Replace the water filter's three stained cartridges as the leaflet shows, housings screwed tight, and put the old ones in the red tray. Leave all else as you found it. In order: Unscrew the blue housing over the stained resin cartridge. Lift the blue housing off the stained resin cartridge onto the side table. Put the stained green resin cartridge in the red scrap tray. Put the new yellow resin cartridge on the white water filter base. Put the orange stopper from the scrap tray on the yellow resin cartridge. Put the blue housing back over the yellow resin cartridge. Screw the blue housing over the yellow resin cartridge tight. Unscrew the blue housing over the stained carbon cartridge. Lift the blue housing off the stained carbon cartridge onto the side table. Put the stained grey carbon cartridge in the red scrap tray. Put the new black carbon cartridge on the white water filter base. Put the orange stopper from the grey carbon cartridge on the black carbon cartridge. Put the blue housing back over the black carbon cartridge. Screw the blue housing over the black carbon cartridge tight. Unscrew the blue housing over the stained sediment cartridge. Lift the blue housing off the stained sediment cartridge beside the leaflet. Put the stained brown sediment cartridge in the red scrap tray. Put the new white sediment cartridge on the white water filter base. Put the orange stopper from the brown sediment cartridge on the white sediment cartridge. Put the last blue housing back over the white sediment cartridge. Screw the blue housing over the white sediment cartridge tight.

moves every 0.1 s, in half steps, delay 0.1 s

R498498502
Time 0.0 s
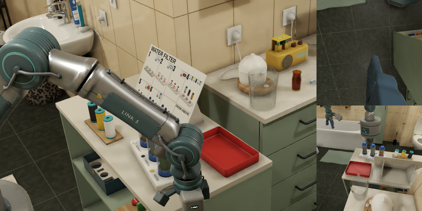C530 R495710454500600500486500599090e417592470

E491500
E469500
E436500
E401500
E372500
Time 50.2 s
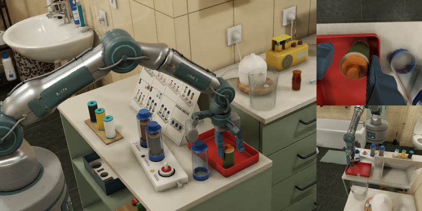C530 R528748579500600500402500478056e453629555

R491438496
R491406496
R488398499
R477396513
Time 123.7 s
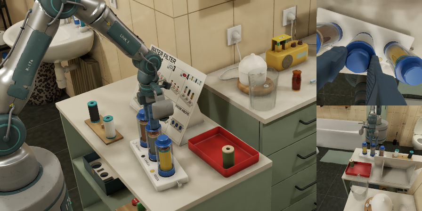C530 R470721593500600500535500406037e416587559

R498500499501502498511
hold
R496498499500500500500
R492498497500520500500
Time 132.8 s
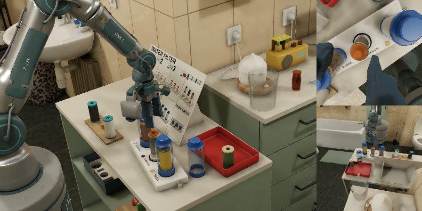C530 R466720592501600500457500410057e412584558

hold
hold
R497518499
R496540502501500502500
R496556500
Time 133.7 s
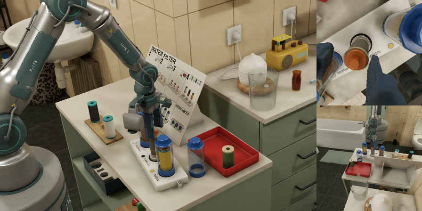C530 R466734593499600500457500410057e421592563

R502518504
R501508502
hold
hold
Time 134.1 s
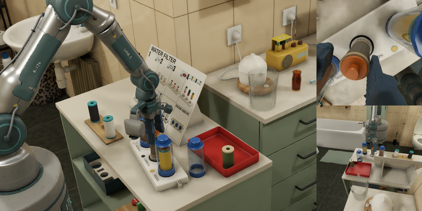C530 R466738593499600500457500410057e422594564

R499498498502500499460
R499496498502500499460
R499496498500500500460
R499496498500500500460
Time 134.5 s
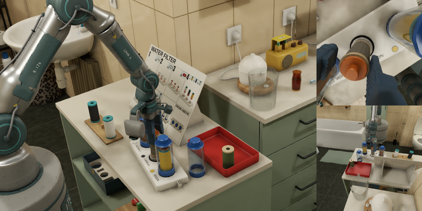C530 R466738593500600501457500410040e422594564

hold
hold
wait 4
R496496497
hold
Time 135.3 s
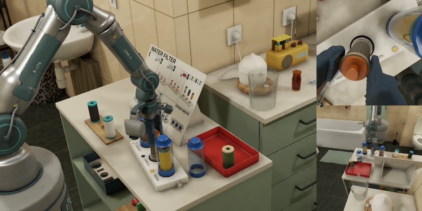C530 R466738593500600500457500410040e422594564

hold
R499496498
hold
R499494498
R496480497
R496460497
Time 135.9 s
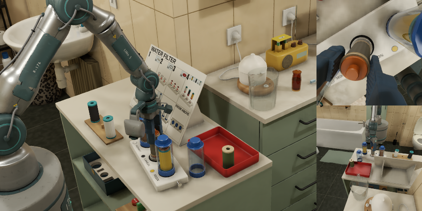C530 R466737593499600500457500410040e421593564

R498438496
R506428495500502500500
R535432494
R568448494500504500500
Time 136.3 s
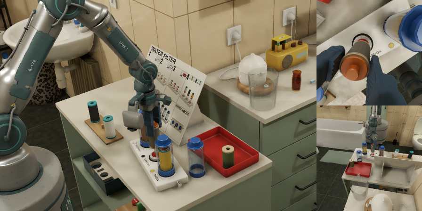C530 R467725593500600500456500410040e416587559

R595472498500504500500
R607492501500504500500
R610500500499506498500
R609502498501506497500
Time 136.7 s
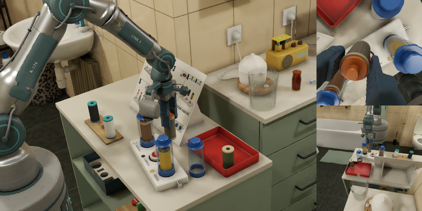C530 R487721593499600500454499411040e426594559

R607508498501506497500
R606518499501504497500
R598536499501504497500
R582552500501504497500
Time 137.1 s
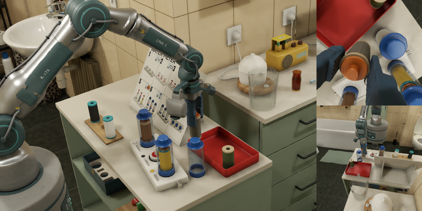C530 R509724593499600500451499413040e439608560

R555560499501504497500
R530554499
R509530499
R500508500
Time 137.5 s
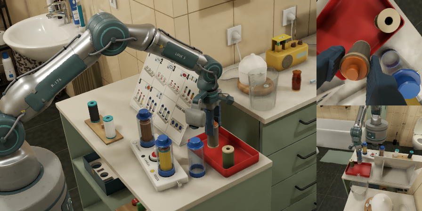C530 R519736593499600500449499414040e446619561

hold
hold
R501520497
R502540496
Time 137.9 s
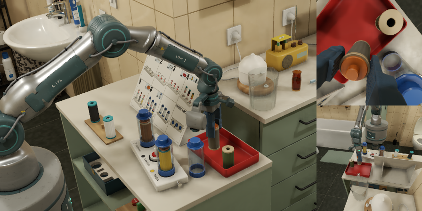C530 R519736593500600500449500414040e446620561

R500552496
R499542498502502499500
R496532498
R498520497
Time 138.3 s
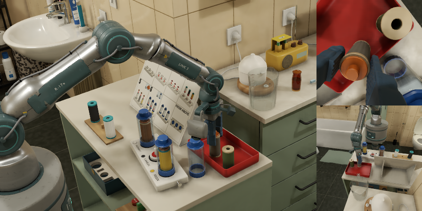C530 R520746593500600500448500414040e449626562

R498510497
hold
hold
hold
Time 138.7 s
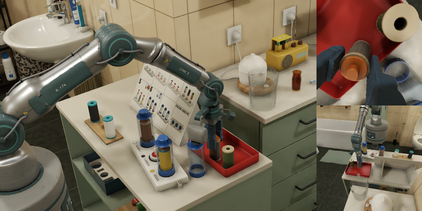C530 R520749593500600500448500414040e449627562

R496496498500500500516
hold
hold
hold
hold
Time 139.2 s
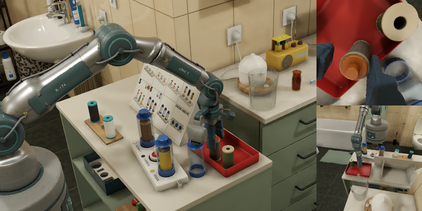C530 R520749593500600500448500414056e449627562

hold
R498472497
R495444496
R493420497
R488416503
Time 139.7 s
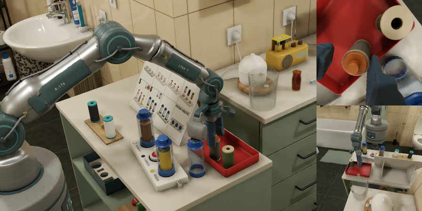C530 R519742593500600500448500414056e447621561

R467426527
R441444550
R422464568
R418478573
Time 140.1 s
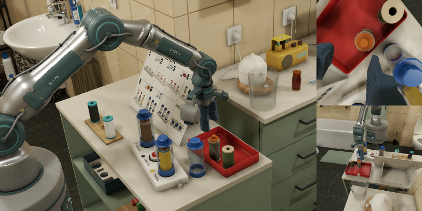C530 R511729600500600500448501414056e438610565

R415488572
R414492571
R413492569
R414494571
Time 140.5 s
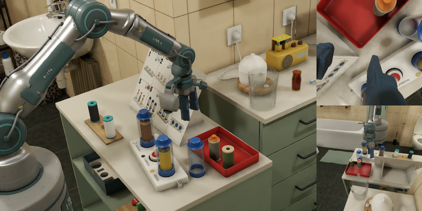C530 R494727615500600500448500415056e429605572

R414492571
R413492569
R410488568
R409486567
